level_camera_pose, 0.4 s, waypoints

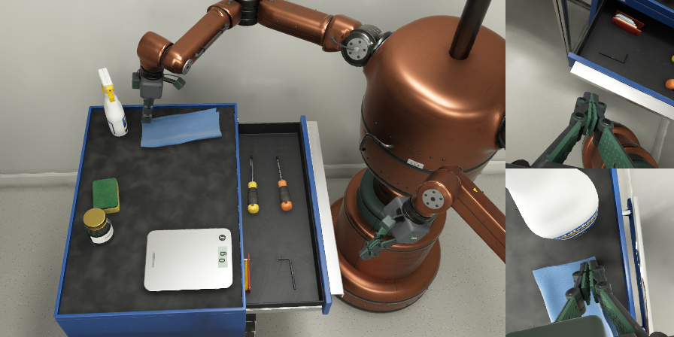R -293 1239 1085, -21 98 -4, -16 0 99, 1. L 314 1206 617, -42 90 -10, -23 0 97, 0. Camera 1369, 2 81 59, 100 -2 0
R427810521479598496484500599001 L578801404458590490477500597000

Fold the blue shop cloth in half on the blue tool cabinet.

R428810522479598497484499599025 L579801404457590491478500597000
